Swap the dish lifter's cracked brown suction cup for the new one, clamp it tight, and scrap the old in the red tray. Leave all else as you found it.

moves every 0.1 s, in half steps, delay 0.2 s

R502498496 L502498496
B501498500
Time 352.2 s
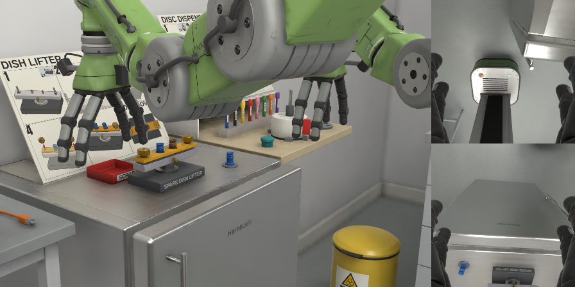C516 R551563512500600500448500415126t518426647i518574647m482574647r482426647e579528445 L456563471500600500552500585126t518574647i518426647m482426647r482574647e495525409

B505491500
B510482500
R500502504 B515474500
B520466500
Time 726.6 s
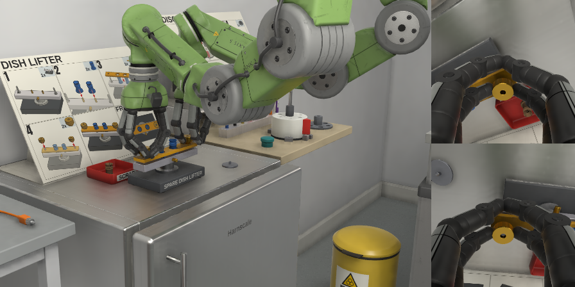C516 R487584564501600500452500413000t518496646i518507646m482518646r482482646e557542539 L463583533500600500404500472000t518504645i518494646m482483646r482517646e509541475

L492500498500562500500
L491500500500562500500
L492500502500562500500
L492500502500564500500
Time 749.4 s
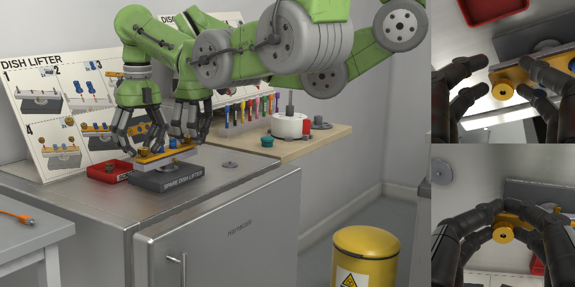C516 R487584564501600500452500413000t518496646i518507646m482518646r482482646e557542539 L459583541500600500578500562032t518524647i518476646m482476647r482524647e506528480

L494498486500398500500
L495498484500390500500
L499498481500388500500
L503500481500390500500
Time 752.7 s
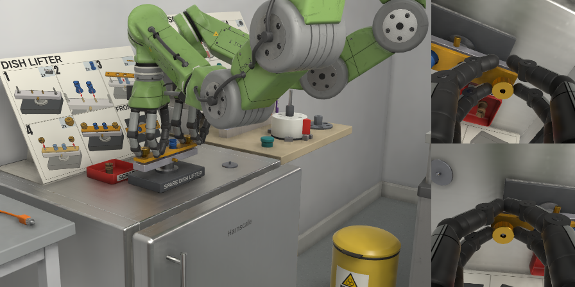C516 R487584564501600500452500413000t518496646i518507646m482518646r482482646e557542539 L466583536500600500470500404004t518509647i518489647m482480647r482520646e510544477

Lt500497500i500505500
Lt500496498i500506497m500507498r500493498
Lt500490494i500515492m500516494r500484494
Lt500484490i500523485m500525489r500475489
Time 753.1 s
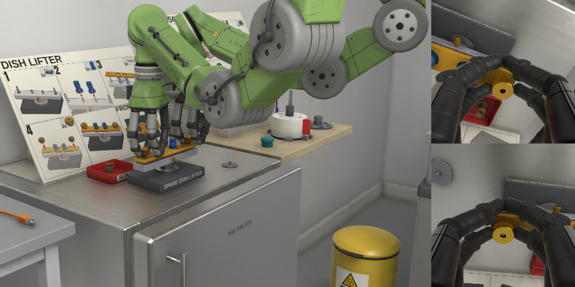C516 R487584564501600500452500413000t518496646i518507646m482518646r482482646e557542539 L466583536500600500470500404000t518505646i518493646m482481646r482518646e510544477

Lt500484491i500524486m500526489r500475489
Lm500525489
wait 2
L502498496500512500500
L499498493500530500500
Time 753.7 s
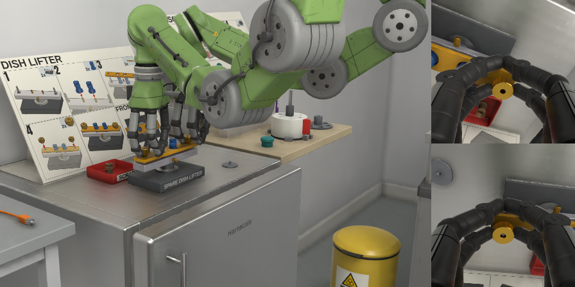C516 R487584564501600500452500413000t518496646i518507646m482518646r482482646e557542539 L466583536500600500470500404000t518504646i518494646m482482646r482517646e510544477

L498496492500550500500
L496498491499568502500
L494498490502576501500
L492498489502576501500
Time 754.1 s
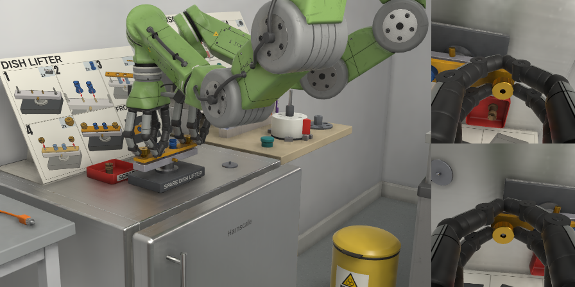C516 R487584564501600500452500413000t518496646i518507646m482518646r482482646e557542539 L465583535500600499439500421000t518504646i518494646m482482646r482517646e510543476

L491498491500576500500
L491498491500576500500
L490498493499578502500
L489498494499578502500
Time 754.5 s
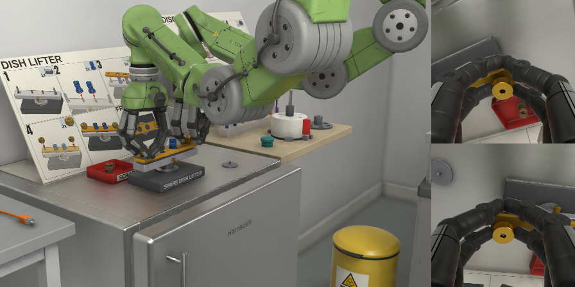C516 R487584564501600500452500413000t518496646i518507646m482518646r482482646e557542539 L463583533501600500406501467000t518504646i518494646m482482646r482517646e510541475

L489498499500576500500
L489498499500576500500
L488496501502578501500
L489498503502578501500
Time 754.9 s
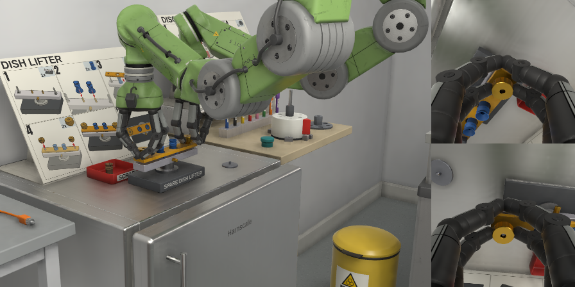C516 R487584564500600500452500413000t518496646i518507646m482518646r482482646e557542539 L461583533500600499403500524000t518504646i518494646m482482646r482517646e508539475

L490498506502576501500
L490498506500576500500
L492498507499576502500
L493496510501578503500
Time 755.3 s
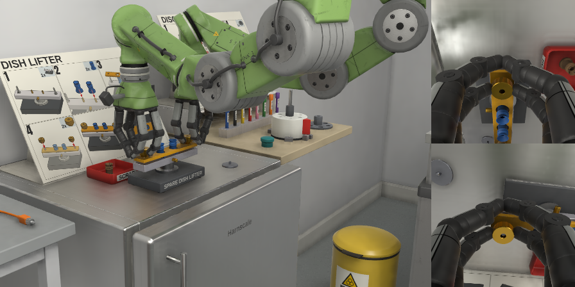C516 R487584564500600500452500413000t518496646i518507646m482518646r482482646e557542539 L459583534501600500432501574000t518504646i518494646m482482646r482517646e507536477

L494496511502578501500
L496496512502576501500
L497496510502576501500
L499496511502576501500
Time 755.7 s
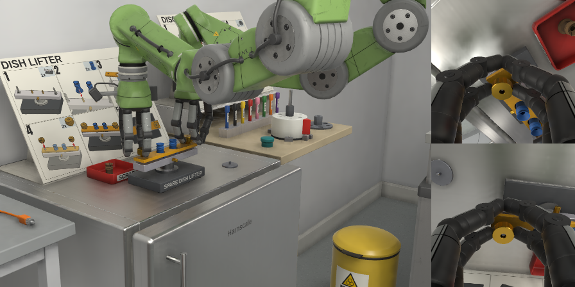C516 R487584564501600500452500413000t518496646i518507646m482518646r482482646e557542539 L457583537500600500484500599000t518504646i518494646m482482646r482517646e506533478

L502496510500576500500
L504496509500578500500
L506498510502578501500
L507498508502578501500
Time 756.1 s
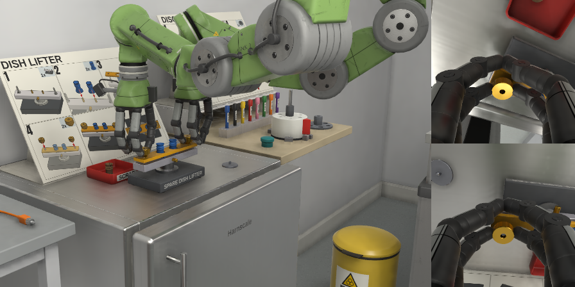C516 R487584564501600500452500413000t518496646i518507646m482518646r482482646e557542539 L458583539500600499541500591000t518504646i518494646m482482646r482517646e506530480

L508498506500568500500
L506498506500556500500
L504496505500538500500
hold
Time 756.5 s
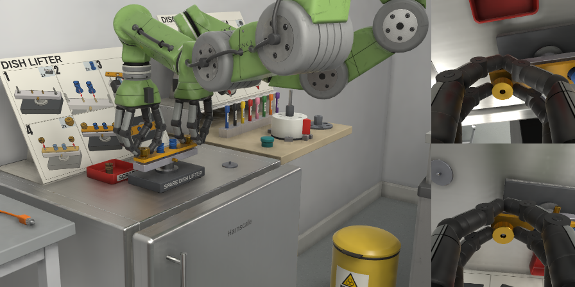C516 R487584564501600500452500413000t518496646i518507646m482518646r482482646e557542539 L459583541500600500580500560000t518504646i518494646m482482646r482517646e506528480

hold
hold
hold
L501498498500500500500
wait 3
L501498498
hold
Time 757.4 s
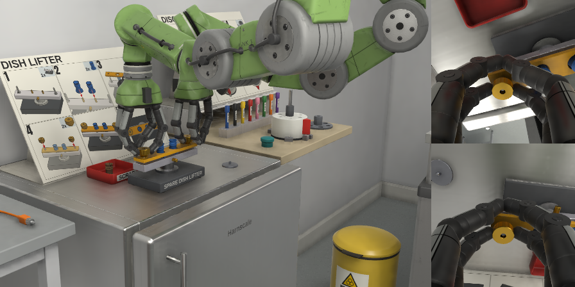C516 R487584564501600500452500413000t518496646i518507646m482518646r482482646e557542539 L459583541500600499584500554000t518504646i518494646m482482646r482517646e506528480

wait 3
Lt500490494i500518490m500521491r500480492
Lt500504499i500501497m500508497r500492497
Lt500517501i500486501m500497500r500504500
Lt500519501i500482501m500494500r500507500
Li500483502m500493500r500507500
Lr500505501
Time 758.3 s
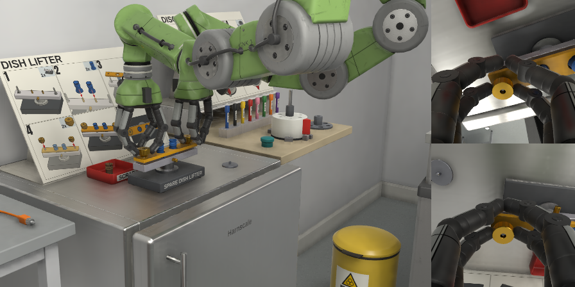C516 R487584564501600500452500413000t518496646i518507646m482518646r482482646e557542539 L459583541500600499584500554017t518518646i518485646m482480646r482520646e506528480

Lm500498500r500502500
hold
Lr500499500
hold
L499498497502480501500
L496498495502452501500
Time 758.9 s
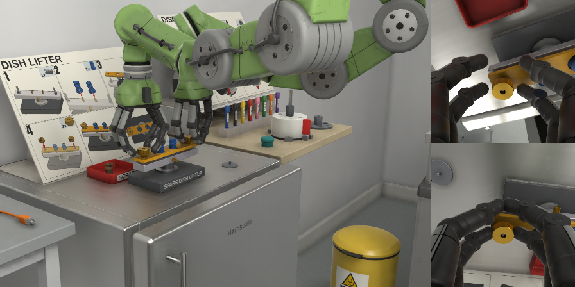C516 R487584564501600500452500413000t518496646i518507646m482518646r482482646e557542539 L459583541500600499584500554033t518525646i518476646m482475646r482525646e506528480

L492498489500424500500
L492498485500402500500
L493498483500392500500
L499500481500390500500
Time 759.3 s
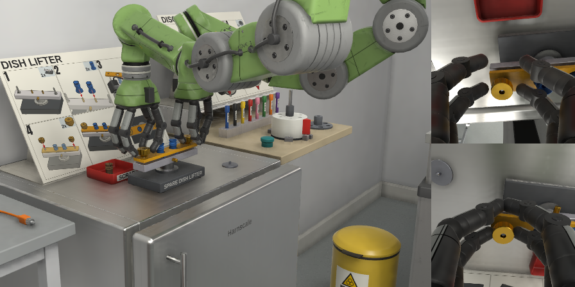C516 R487584564501600500452500413000t518496646i518507646m482518646r482482646e557542539 L458583540500600500555500584033t518525646i518476646m482475646r482524646e506530480

L502500483500390500500
L503500481500388500500
L507498483500388500500
L511500483500390500500
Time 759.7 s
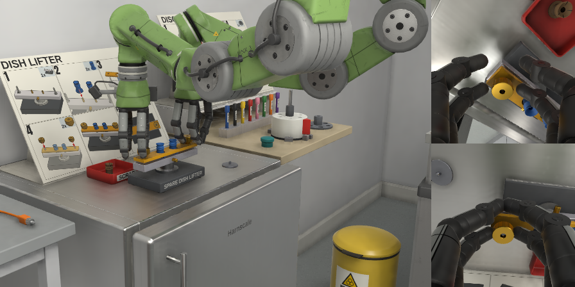C516 R487584564501600500451500413000t518496646i518507646m482518646r482482646e557542539 L458583536500600500475500597033t518525646i518476646m482475646r482524646e506534477

L515500485500390500500
L517498489500388500500
L519498494498390499500
L520498497498390499500
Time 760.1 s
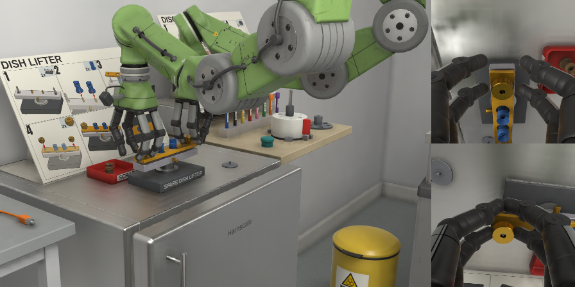C516 R487584564501600500451500413000t518496646i518507646m482518646r482482646e557542539 L460583533500600501411499546033t518525646i518476646m482475646r482524646e509539475

L518498501500390500500
L517500502500390500500
L515500506501388498500
L514498508501390498500
